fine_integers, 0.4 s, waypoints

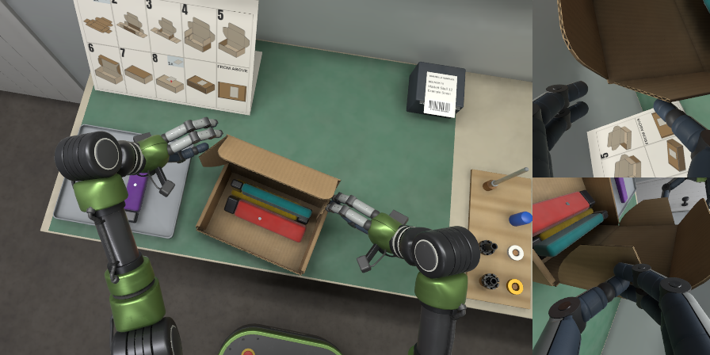R 569 15 965, 40 81 -42, 19 38 91, 0, tips 0 -1 143, 12 1 145, -12 3 145. L 644 289 1003, 56 -74 -37, -17 33 -93, 67, tips 0 43 145, 12 -42 147, -12 -42 146. Base. Camera 391 128 1760, 25 4 -97, 19 -98 1
56851,1518,96475,5606,23973,15285,0,0,-55,14293,1152,133,14522,-1151,333,14503,64386,28927,100294,-6715,22204,-14767,6707,0,4252,14540,1152,-4172,14661,-1152,-4158,14642,0,0,0

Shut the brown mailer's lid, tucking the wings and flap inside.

56869,1576,96488,5609,23973,15279,0,0,998,13719,1152,-772,14052,-1151,-532,14126,64141,28251,100300,-6700,22189,-14801,6782,0,4287,14540,1151,-4185,14623,-1152,-4182,14590,3,-2,0
